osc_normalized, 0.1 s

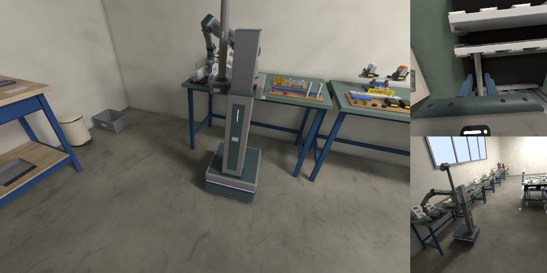R 476 398 66, 0 0 -100, -100 9 0, 27. Base. Camera -1295 -134 569, 78 26 -57, 31 -95 0

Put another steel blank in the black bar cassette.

[0.003, -0.007, 0.146, 0.000, 0.000, 0.000, 0.50, 0.000, 0.000, 0.000]
